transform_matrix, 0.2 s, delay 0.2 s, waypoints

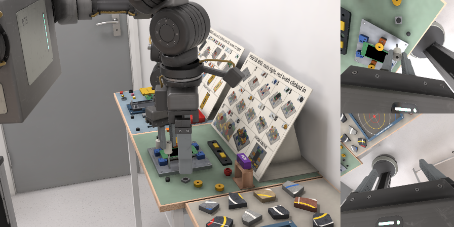R 487 -385 342, 0 0 -100, 0 -100 0, 110. L 431 126 98, 0 0 -100, -86 -50 0, 22. Base. Camera 495 -1078 699, -4 92 -39, 100 2 -5
right matrix: 1.000 0.000 0.000 0.487 0.000 -1.000 0.000 -0.385 0.000 0.000 -1.000 0.342; gripper: 0.110
left matrix: 0.504 -0.863 0.004 0.431 -0.863 -0.504 -0.001 0.126 0.003 -0.003 -1.000 0.098; gripper: 0.022
base: 0.000 0.000 0.000

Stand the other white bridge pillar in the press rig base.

right matrix: 1.000 0.000 0.000 0.487 0.000 -1.000 -0.001 -0.385 0.000 0.001 -1.000 0.342
left matrix: 0.509 -0.861 0.004 0.432 -0.861 -0.509 -0.001 0.126 0.003 -0.003 -1.000 0.087; gripper: 0.000
base: 0.000 0.000 0.001
